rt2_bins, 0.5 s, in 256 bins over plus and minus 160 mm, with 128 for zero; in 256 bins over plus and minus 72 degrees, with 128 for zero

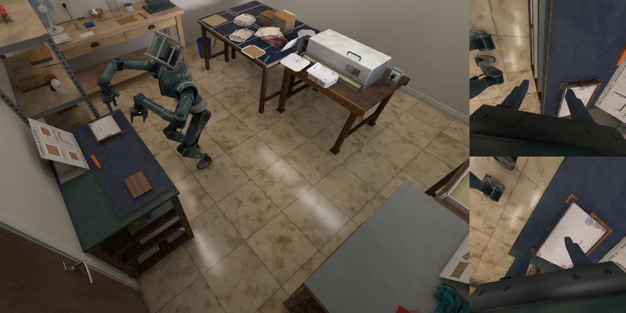R 527 -68 170, 10 4 -99, 68 73 10, 65. L 438 165 159, 29 -21 -93, 93 -15 32, 72. Base. Camera 648 1566 1358, -37 -48 -80, -79 62 0

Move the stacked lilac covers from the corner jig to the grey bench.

0 146 112 105 131 126 101 130 158 103 111 111 99 120 131 128 128 128
